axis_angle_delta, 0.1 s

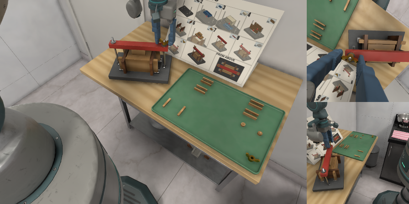R 634 -17 965, 0 0 -100, -2 100 0, 42. Camera 47 -293 1412, 53 29 -80, 43 -90 -5

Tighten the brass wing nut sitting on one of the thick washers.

position: 0.6 -0.1 -0.1; rotation: 0.00 -0.01 -1.00 17.2; gripper: 3.6
